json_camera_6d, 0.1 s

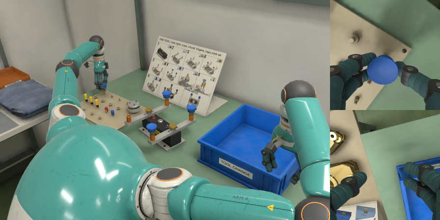R 318 167 835, 5 85 52, -61 -39 69, 51, tips 0 -34 145, 12 34 147, -12 34 147. L -322 -126 1625, 4 85 52, 23 -52 82, 22, tips 0 20 145, 12 -20 147, -12 -20 146. Camera 774, -4 -85 -52
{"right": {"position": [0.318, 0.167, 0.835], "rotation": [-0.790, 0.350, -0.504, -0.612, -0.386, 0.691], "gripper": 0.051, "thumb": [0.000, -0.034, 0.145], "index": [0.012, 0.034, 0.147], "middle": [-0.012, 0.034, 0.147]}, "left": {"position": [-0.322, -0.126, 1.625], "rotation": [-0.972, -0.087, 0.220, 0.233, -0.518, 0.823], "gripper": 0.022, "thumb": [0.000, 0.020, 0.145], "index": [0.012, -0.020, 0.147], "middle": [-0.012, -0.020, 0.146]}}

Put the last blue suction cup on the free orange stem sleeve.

{"right": {"position": [0.318, 0.167, 0.835], "rotation": [-0.790, 0.350, -0.504, -0.612, -0.386, 0.690], "gripper": 0.051, "thumb": [0.000, -0.034, 0.145], "index": [0.012, 0.034, 0.147], "middle": [-0.012, 0.034, 0.146]}, "left": {"position": [-0.316, -0.135, 1.604], "rotation": [-0.954, -0.120, 0.274, 0.296, -0.511, 0.807], "gripper": 0.007, "thumb": [0.000, 0.003, 0.139], "index": [0.012, -0.005, 0.142], "middle": [-0.012, -0.008, 0.143]}}
